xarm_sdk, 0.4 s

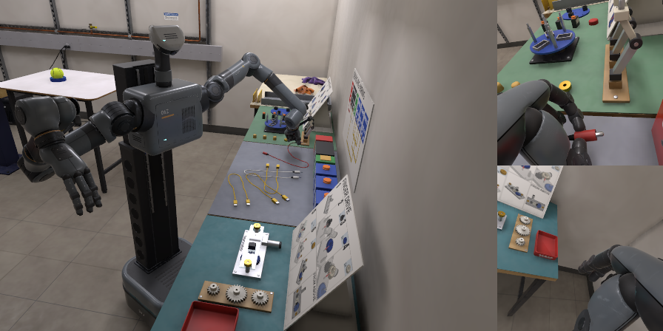R 370 -525 315, 0 0 -100, 100 0 0, 96, tips 17 -13 122, 29 106 123, 6 107 125, -18 107 121. L 290 684 46, 27 27 -93, 84 -54 9, 0, tips 17 -33 107, 25 -56 109, 6 -45 63, -14 -43 56. Base. Camera 1128 -827 789, -54 70 -46, 78 63 4
right.set_servo_cartesian([369.9, -525.3, 315.5, -180.0, 0.0, 90.0])
right.set_gripper_position(850)
right.move_thumb(16.9, -12.6, 122.0)
right.move_index(29.1, 106.0, 123.5)
right.move_middle(5.6, 106.9, 124.6)
right.move_ring(-18.0, 106.8, 121.1)
left.set_servo_cartesian([289.6, 683.9, 46.2, 174.6, -21.4, 59.4])
left.set_gripper_position(2)
left.move_thumb(17.3, -33.4, 107.1)
left.move_index(24.7, -55.5, 108.5)
left.move_middle(5.6, -44.8, 63.2)
left.move_ring(-13.6, -43.3, 56.0)
base.move(0.0, 0.0, 0.0)

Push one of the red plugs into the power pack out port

right.set_servo_cartesian([370.0, -525.1, 315.5, -180.0, 0.0, 90.0])
left.set_servo_cartesian([318.3, 702.4, 33.3, 174.3, -21.6, 51.3])
left.move_thumb(20.1, -44.6, 102.0)
left.move_index(23.7, -45.4, 102.3)
left.move_middle(5.6, -44.6, 63.3)
left.move_ring(-13.4, -43.3, 56.1)
